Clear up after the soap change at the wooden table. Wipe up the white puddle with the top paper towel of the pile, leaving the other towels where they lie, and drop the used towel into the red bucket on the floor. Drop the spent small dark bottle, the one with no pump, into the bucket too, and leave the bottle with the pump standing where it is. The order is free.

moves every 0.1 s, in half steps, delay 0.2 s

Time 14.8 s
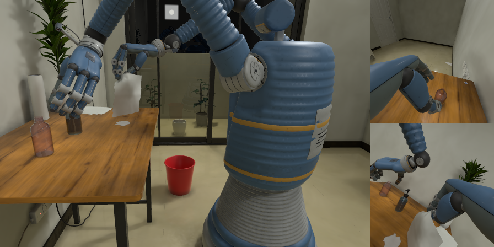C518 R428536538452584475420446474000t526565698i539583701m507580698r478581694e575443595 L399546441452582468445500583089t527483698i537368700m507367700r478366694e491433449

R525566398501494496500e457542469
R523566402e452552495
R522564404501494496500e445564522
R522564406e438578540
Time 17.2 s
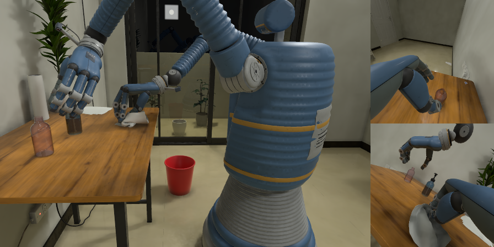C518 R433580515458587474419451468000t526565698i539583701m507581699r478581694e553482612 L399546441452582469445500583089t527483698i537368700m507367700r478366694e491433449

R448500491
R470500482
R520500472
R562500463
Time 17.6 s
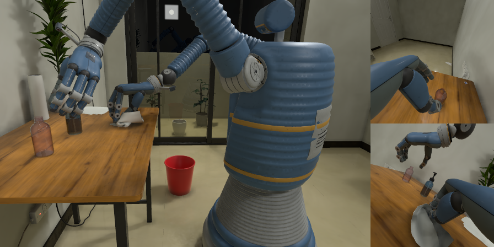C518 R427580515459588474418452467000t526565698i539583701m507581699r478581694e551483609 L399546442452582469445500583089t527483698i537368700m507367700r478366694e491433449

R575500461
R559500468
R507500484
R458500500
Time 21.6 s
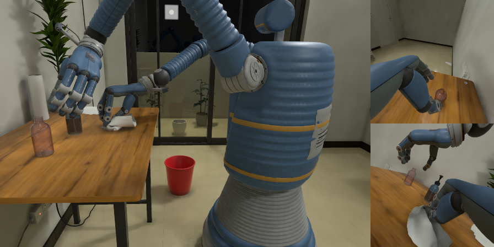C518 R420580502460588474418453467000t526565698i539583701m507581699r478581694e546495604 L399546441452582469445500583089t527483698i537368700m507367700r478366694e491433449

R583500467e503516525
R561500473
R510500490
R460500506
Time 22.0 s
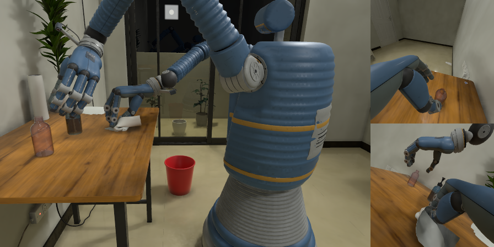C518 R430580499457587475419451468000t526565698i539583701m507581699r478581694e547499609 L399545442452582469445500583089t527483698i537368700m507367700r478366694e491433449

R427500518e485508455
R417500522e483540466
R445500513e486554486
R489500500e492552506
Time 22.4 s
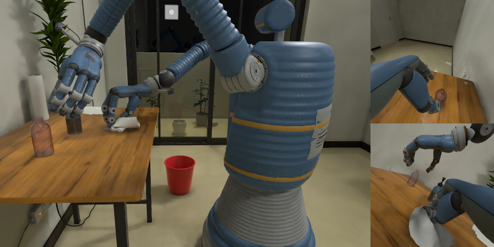C518 R424580499459587474419452468000t526565698i539583701m507581699r478581694e546498607 L399545441452582468445500583089t527483698i537368700m507367700r478366694e491433449

R541500484e499542524
R578500473e503534534
R582498468e503522525
R561500473e502516513
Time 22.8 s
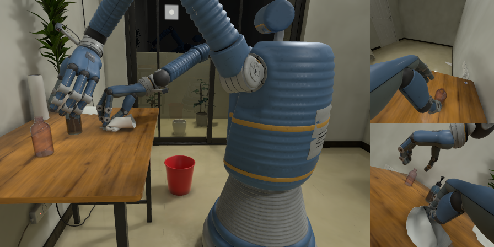C518 R422580499459587474418452468000t526565698i539583701m507581699r478581694e545503606 L399546442452582469445500583089t527483698i537368700m507367700r478366694e491433449

R507500490
R466496506
R459472524500502497500
R476444538501506499500
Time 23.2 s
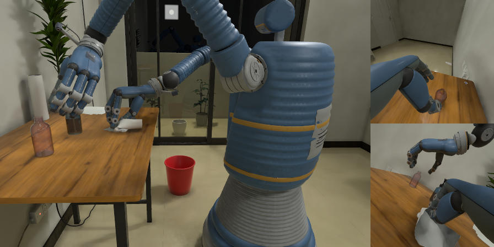C518 R430580496457587475419451468000t526565698i539583701m507581699r478581694e546506611 L399545441452582469445500583089t527483698i537368700m507367700r478366694e491433449

R502412555500510500500e523428520
R516396569500512500500e533416532
R522402589501512499500e540418545
R525418603501512499500e546422553
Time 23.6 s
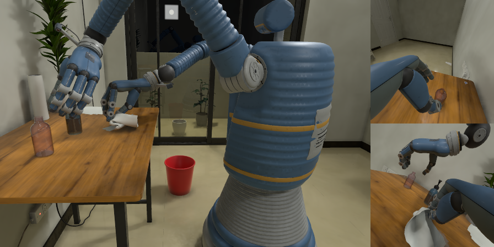C518 R425572502457587476418451471000t526565698i539583701m507581699r478581694e547499610 L399546441452582468445500583089t527483698i537368700m507367700r478366694e491433449

R529436616501512499500e549434562
R531452623501512499500e551446567
R531460628503512497500e554454567
R532466630503512497500
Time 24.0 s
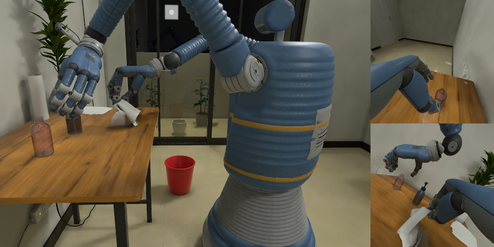C518 R429559518455587479416451477000t526565698i539583701m507581699r478581694e554487620 L399546441452582469445500583089t527483698i537368700m507367700r478366694e491433449

R532466630501512496500
R534466628503512497500
R529468621503512497500e557458550
R528472609503510497500e551464542
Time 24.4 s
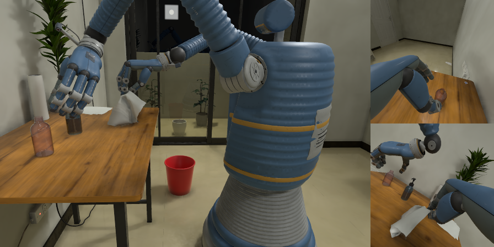C518 R433554539454587483415451482000t526565698i539583701m507581699r478581694e564481634 L399546441452582469445500583089t527483698i537368700m507367700r478366694e491433449

R522478586501508496500e540470528
R517484562501506496500e527476515
R510490535e513482501
Re503488494
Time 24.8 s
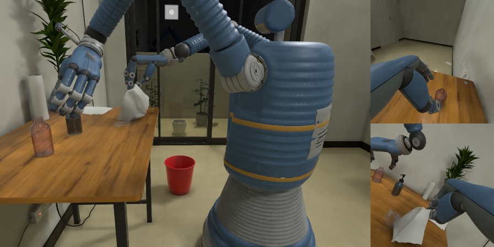C518 R437550556454587485413452487000t526565698i539583701m507581699r478581694e574476643 L399545442452582469445500583089t527483698i537368700m507367700r478366694e491433449

hold
hold
R504496501
hold
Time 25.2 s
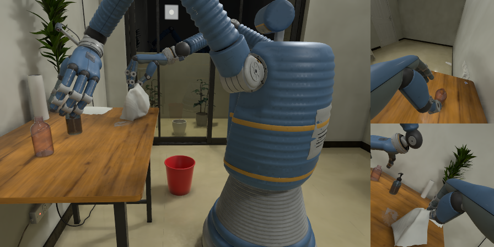C518 R438549559454588486413453487000t526565698i539583701m507581699r478581694e576474644 L399546441452582469445500583089t527483698i537368700m507367700r478366694e491433449

hold
hold
R501498501
hold
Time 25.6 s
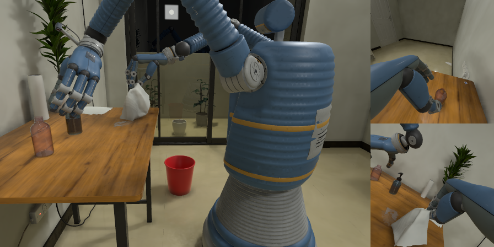C518 R438549559455588487413453487000t526565698i539583701m507581699r478581694e576473644 L399546442452582469445500583089t527483698i537368700m507367700r478366694e491433449

hold
hold
hold
hold
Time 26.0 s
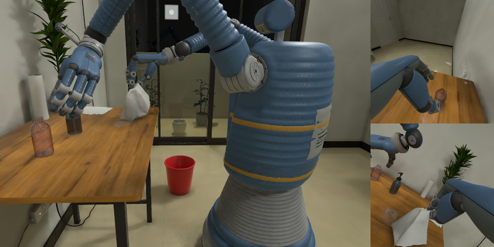C518 R438549560455588487413453487000t526565698i539583701m507581699r478581694e576473644 L399546441452582469445500583089t527483698i537368700m507367700r478366694e491433449

hold
R493504482500498500500
R481512462500494500500
R464522434500490500500e443530452
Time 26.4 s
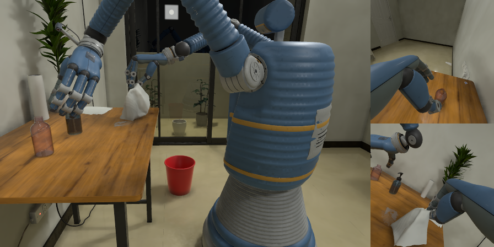C518 R438549560455588487413453487000t526565698i539583701m507581699r478581694e576473644 L399546441452582469445500583089t527483698i537368700m507367700r478366694e491433449

R451530413501486501500e430542440
R443534399500484503500
R437536390499484504500
R437536387499484504500
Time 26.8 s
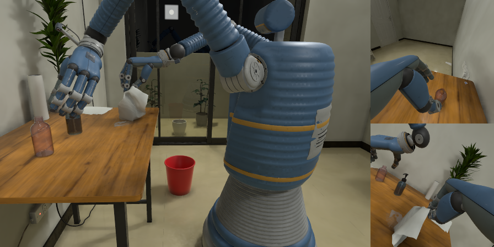C518 R432553549457589484413454482000t526565698i539583701m507581699r478581694e570476638 L399546441452582468445500583089t527483698i537368700m507367700r478366694e491433449

R435536386497484506500e423560407
R437538385497482506500e427562403
R438536389497484506500e433564400
R450528408497486506500e446556413
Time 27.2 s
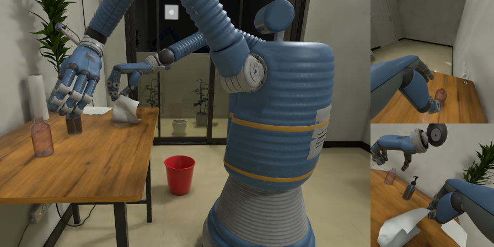C518 R421560531459589479415454474000t526565698i539583701m507581699r478581694e558480623 L399545441452582468445500583089t527483698i537368700m507367700r478366694e491433449

R464520431499490504500e458550431
R474514449500494506500e468546449
R478512456499494504500e473548459
R481516459499494504500e473568476
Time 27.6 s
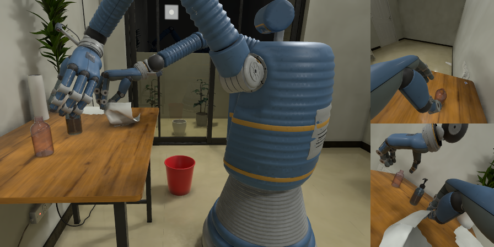C518 R413565516460588475418454467000t526565698i539583701m507581699r478581694e550485608 L399546441452582468445500583089t527483698i537368700m507367700r478366694e491433449

R493528470499494504500e475586500
R507544484499496504500
R520552503
R526554514497498503500
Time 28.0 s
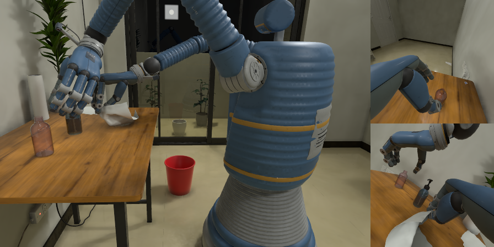C518 R410569510461588474419453464000t526565698i539583701m507581699r478581694e547492603 L399546441452582469445500583089t527483698i537368700m507367700r478366694e491433449

R524550515
R516546513
R500532514
R482516521
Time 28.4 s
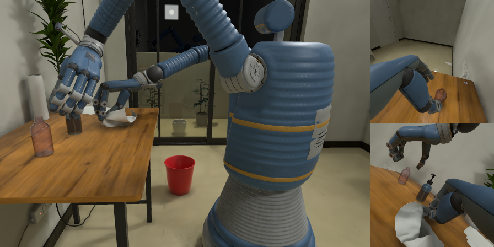C518 R413578512459587473420452464000t526565698i539583701m507581699r478581694e546506612 L399545442452582469445500583089t527483698i537368700m507367700r478366694e491433449

R480504520
R489506509
R515506481e496522493
R543506456
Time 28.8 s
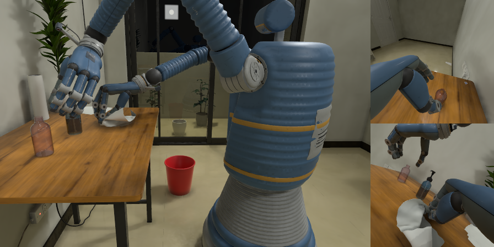C518 R411580514460587472420452464000t526565698i539583701m507581699r478581694e546508612 L399545441452582469445500583089t527483698i537368700m507367700r478366694e491433449

R555506444
R548504449
R513504482
R477506514
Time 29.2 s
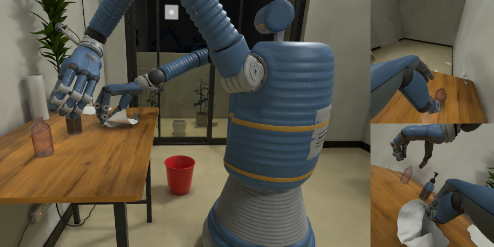C518 R416580509459587473420452464000t525566697i539583701m507581699r478581694e546511613 L399546442452582469445500583089t527483698i537368700m507367700r478366694e491433449

R452506540
R440506553
R458504537
R486504511e493510482
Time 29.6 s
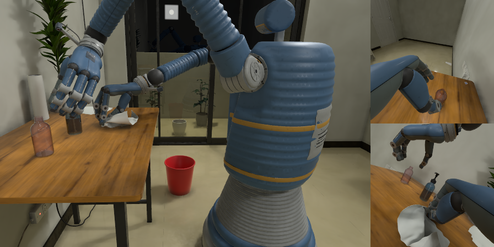C518 R413580510460587472420452463000t526566697i539583701m507581699r478581694e545510611 L399545441452582468445500583089t527483698i537368700m507367700r478366694e491433449

R524504476 L503496500
R551504452
R559504440
R549504450t504524491
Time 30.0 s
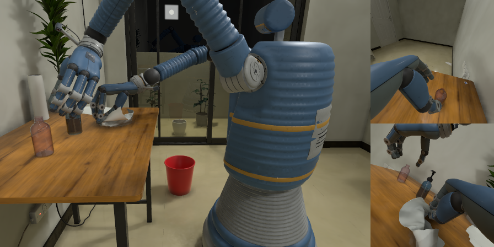C518 R410580512460588472420452464000t525566697i539583701m507581699r478581694e545507609 L399546442452582469445500583089t527483698i537368700m507367700r478366694e491433449

R511504483 L503496500
R477506514
R452506540e490476459
R441504551e490480456
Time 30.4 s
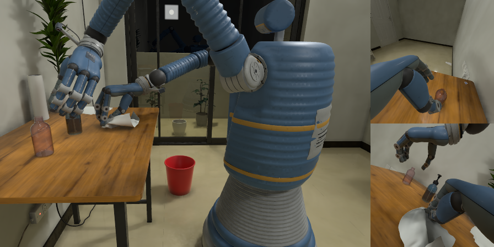C518 R416580505459587473420451464000t526566697i539583701m507581699r478581694e545513612 L399545441452582469445500583089t527483698i537368700m507367700r478366694e491433449

R458504537
R486504511 L503496500
R524506476
R552504450
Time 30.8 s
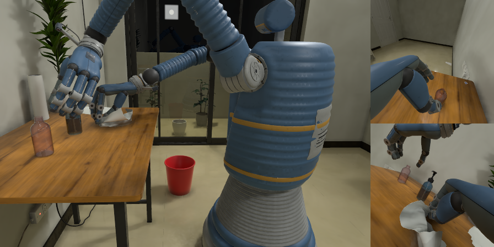C518 R408580511461588471420452463000t526566697i539583701m507581699r478581694e544508607 L399546441452582468445500583089t527483698i537368700m507367700r478366694e491433449

R559504440
R548504449e496540499
R511504483 L503496500
R476504516
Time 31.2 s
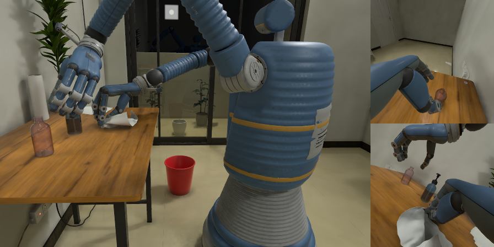C518 R414580505459587473420452464000t525566697i539584701m507581699r478581694e544513610 L399545442452582469445500583089t527483698i537368700m507367700r478366694e491433449

R454506539e490478462
R441504551e490494465
R459504536e491516477
R486504511e496530490 L503498500
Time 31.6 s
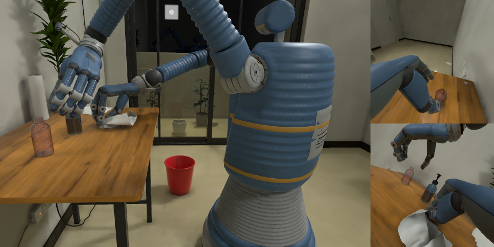C518 R411580506460587472420452463000t526566697i539583701m507581699r478581694e544513608 L399545441452582468445500583089t527483698i537368700m507367700r478366694e491433449

R524504476e496544501
R551504452e499556510
R558504442
R546504450
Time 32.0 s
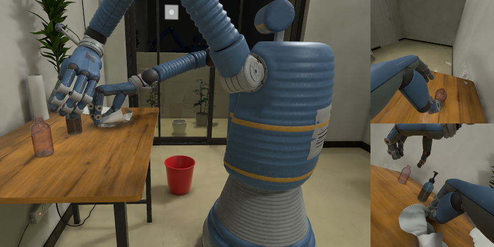C518 R409580508460588473420452464000t525566697i539584701m507581699r478581694e544514607 L399546441452582468445500583089t527483698i537368700m507367700r478366694e491433449

R511504483 L503496500
R480502514
R478478534500502500500e499472490
R490450547500508500500e506462511
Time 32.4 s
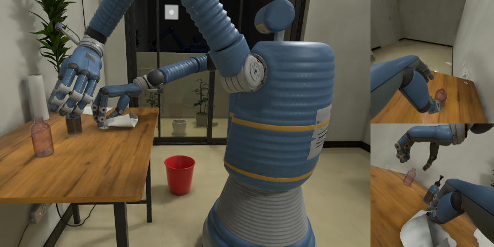C518 R414580501459587473420452464000t525566697i539584701m507581699r478581694e544520610 L399546441452582469445500583089t527483698i537368700m507367700r478366694e491433449

R513416552500512500500e514452534 L503496500
R532392559500516500500e522436546
R542392572501516499500e529432556
R549404584503516497500e537430565
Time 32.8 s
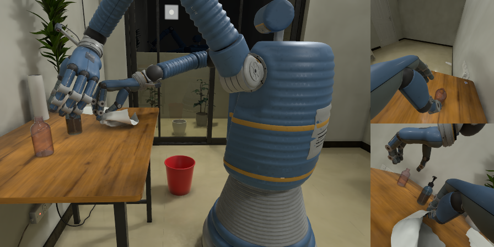C518 R412573509458587475419451467000t525566697i539584701m507581699r478581694e545515612 L399546441452582468445500583089t527483698i537368700m507367700r478366694e491433449

R555422599503516497500e542444575
R559438608503516497500
R562450614503516497500
R563456618503516497500e557460582
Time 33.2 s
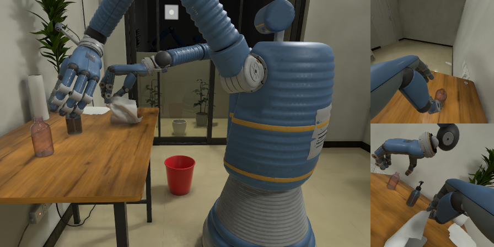C518 R419558522455587479416451476000t525566697i539584701m507581699r478581694e551506624 L399546441452582469445500583089t527483698i537368700m507367700r478366694e491433449

R563460618501516496500e560458576
R562460620503516494500e563462573
R562460620503516494500e566456567
R560458618503516494500e567456563
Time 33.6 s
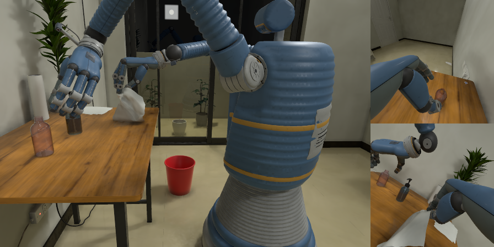C518 R429551542453587484415450484000t526566697i539584701m507581699r478581694e561501639 L399546441452582469445500583089t527483698i537368700m507367700r478366694e491433449

R559462611503516494500e564462557
R553464600503516494500
R543472579503512494500
R532480556
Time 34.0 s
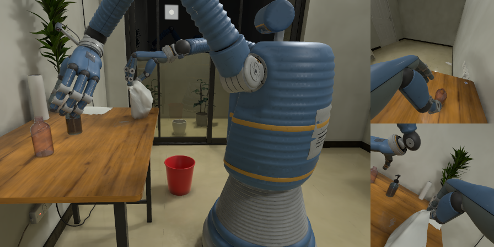C518 R438544561452587488413451491000t526566697i539584701m507581699r478581694e572495652 L399545441452582469445500583089t527483698i537368700m507367700r478366694e491433449

R519486532503504497500
R510492515
hold
hold
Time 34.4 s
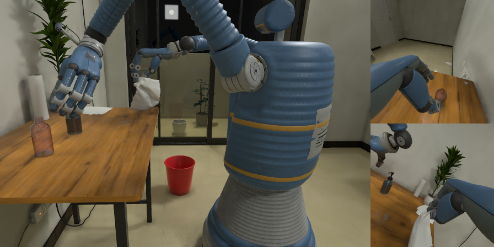C518 R442542570453588491412452495000t526566697i539584701m507581699r478581694e580492658 L399546441452582469445500583089t527483698i537368700m507367700r478366694e491433449

hold
hold
hold
hold
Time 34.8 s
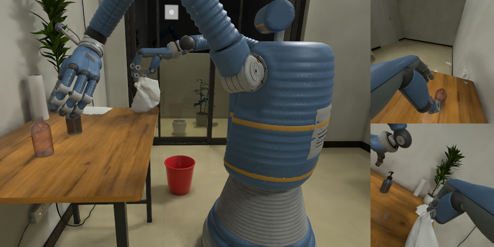C518 R442542570453588492412453495000t526566697i539584701m507581699r478581694e580491658 L399546441452582469445500583089t527483698i537368700m507367700r478366694e491433449

hold
hold
hold
hold
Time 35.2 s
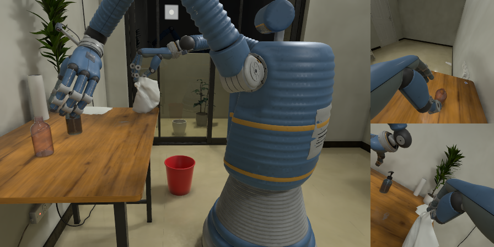C518 R442542570453588492412453495000t526566697i539584701m507581699r478581694e580490658 L399546441452582469445500583089t527483698i537368700m507367700r478366694e491433449

hold
hold
hold
hold
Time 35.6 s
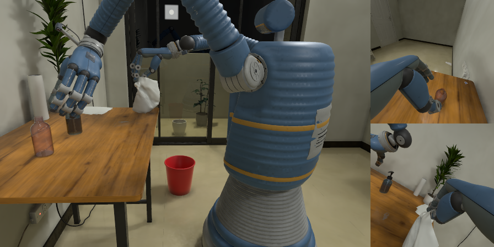C518 R442542570453588492412453495000t526566697i539584701m507581699r478581694e580490658 L399546441452582469445500583089t527483698i537368700m507367700r478366694e491433449

hold
hold
hold
hold
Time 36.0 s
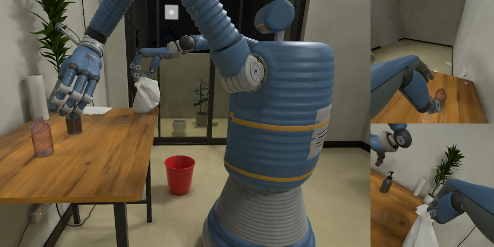C518 R442542570453588492412453495000t526566697i539584701m507581699r478581694e580490658 L399546441452582469445500583089t527483698i537368700m507367700r478366694e491433449

hold
hold
hold
hold
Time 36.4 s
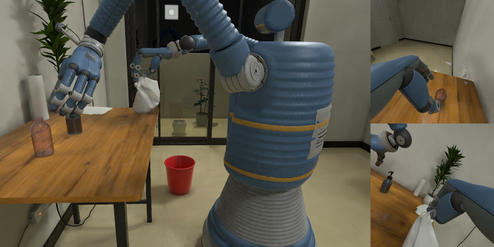C518 R442542570453588492412453495000t526566697i539584701m507581699r478581694e580490658 L399546441452582469445500583089t527483698i537368700m507367700r478366694e491433449

hold
hold
hold
hold
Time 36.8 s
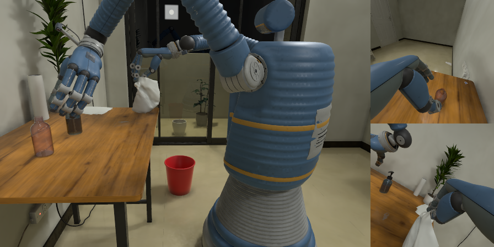C518 R442542570453588492412453495000t526566697i539584701m507581699r478581694e580490658 L399546441452582469445500583089t527483698i537368700m507367700r478366694e491433449

hold
hold
hold
hold
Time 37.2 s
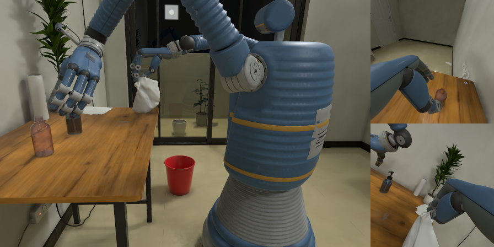C518 R442542570453588492412453495000t526566697i539584701m507581699r478581694e580490658 L399546441452582469445500583089t527483698i537368700m507367700r478366694e491433449

hold
hold
hold
R493506482500498500500
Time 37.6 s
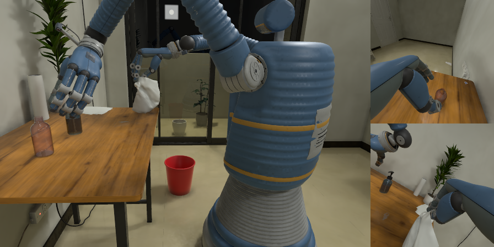C518 R442542570453588492412453495000t526566697i539584701m507581699r478581694e580490658 L399546441452582469445500583089t527483698i537368700m507367700r478366694e491433449

R480518461500494500500e463522475
R464532431499488499500e443534458
R451542410499484501500e430544445
R444550394499482501500e422550434
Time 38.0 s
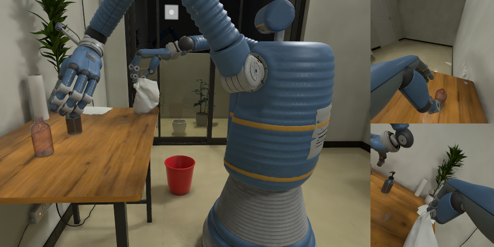C518 R441543567454588491412453493000t526566697i539584701m507581699r478581694e578491656 L399545441452582468445500583089t527483698i537368700m507367700r478366694e491433449

R440552387497482503500e419554426
R438552383497482503500e420554419
R438554383496480504500e424552414
R438554383497480506500e427552409
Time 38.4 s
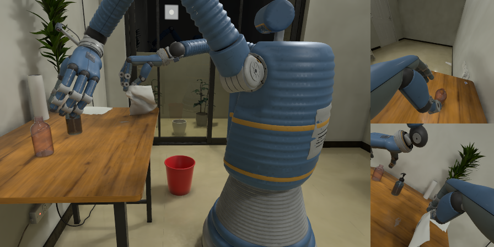C518 R431552550456589486412455484000t526566697i539584701m507581699r478581694e567496647 L399546441452582468445500583089t527483698i537368700m507367700r478366694e491433449

R438554386497480506500e430558406
R440554387497482506500e434560402
R445556396497482506500e443556404
R470560428497486506500e463558438
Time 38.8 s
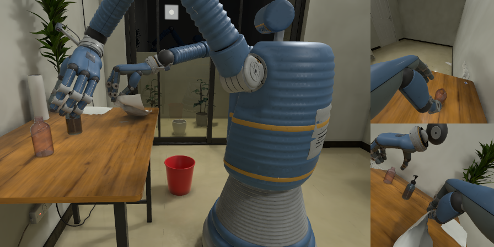C518 R421561531459589480415455475000t525566697i539584701m507581699r478581694e556502632 L399546441452582468445500583089t527483698i537368700m507367700r478366694e491433449

R498562467497490506500e483570483
R523558505
R531554522
R526550522
